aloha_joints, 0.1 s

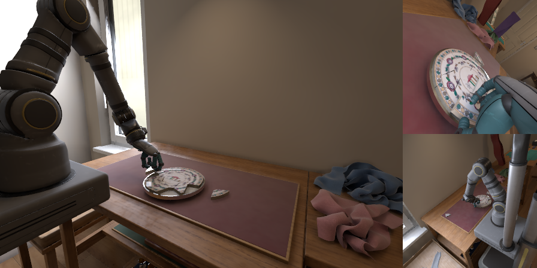R joints -11 20 -6 137 -58 45 146, 342 -85 826, 0 -3 -100, -1 -100 3, 14, tips 14 21 90, 14 58 91, 5 38 53. Torso joints 526. Base. Camera -101 -534 1096, 85 49 -22, 50 -87 1
[-0.194, 0.341, -0.096, 2.398, -1.004, 0.788, 2.554, 0.18, 0.014, 0.021, 0.090, 0.014, 0.058, 0.091, 0.005, 0.038, 0.053, 0.526, 0.000, 0.000, 0.000]

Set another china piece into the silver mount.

[-0.194, 0.349, -0.097, 2.407, -0.973, 0.802, 2.577, 0.00, 0.014, 0.025, 0.089, 0.015, 0.053, 0.090, 0.005, 0.038, 0.053, 0.526, 0.000, 0.000, 0.000]
